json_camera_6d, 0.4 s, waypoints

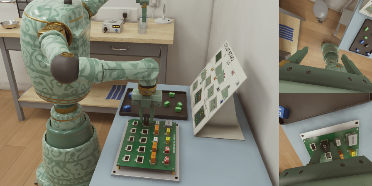R 28 101 1056, 0 88 47, 99 6 -12, 29. L 26 -410 1456, 0 88 48, -4 48 -88, 110. Base. Camera 654, 0 -88 -48
{"right": {"position": [0.028, 0.101, 1.056], "rotation": [0.132, -0.468, 0.874, 0.991, 0.062, -0.117], "gripper": 0.029}, "left": {"position": [0.026, -0.410, 1.456], "rotation": [0.999, 0.022, -0.033, -0.040, 0.478, -0.877], "gripper": 0.110}, "base": [0.000, 0.000, 0.000]}

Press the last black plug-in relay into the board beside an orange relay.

{"right": {"position": [0.028, 0.090, 1.051], "rotation": [0.129, -0.467, 0.875, 0.992, 0.063, -0.113], "gripper": 0.034}, "left": {"position": [0.026, -0.410, 1.457], "rotation": [0.999, 0.022, -0.033, -0.040, 0.478, -0.878], "gripper": 0.110}, "base": [0.000, 0.000, 0.000]}
